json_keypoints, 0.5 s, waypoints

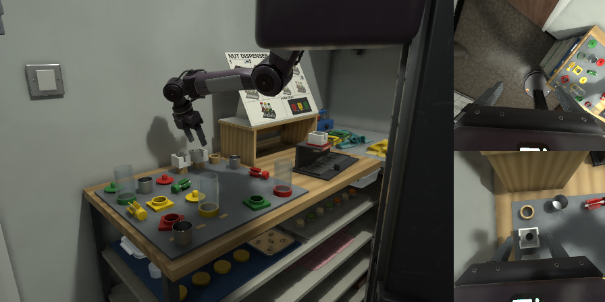R 506 -500 116, -19 -34 -92, -88 48 0, 68. L 520 202 458, 0 0 -100, 0 -100 0, 110. Base. Camera 27 487 411, 33 -90 -30, -94 -34 -1
{"right": {"points": [529.4, -458.7, 225.9, 545.1, -521.0, 115.4, 467.7, -478.8, 115.7]}, "left": {"points": [519.7, 202.1, 577.9, 519.7, 137.2, 457.9, 519.7, 267.2, 457.9]}, "base": [0.0, 0.0, 0.000]}

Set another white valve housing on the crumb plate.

{"right": {"points": [530.2, -459.8, 178.3, 546.8, -522.0, 67.9, 469.3, -480.1, 67.8]}, "left": {"points": [519.8, 202.1, 577.9, 519.6, 137.1, 457.9, 519.6, 267.1, 457.9]}, "base": [0.1, 0.0, 0.000]}
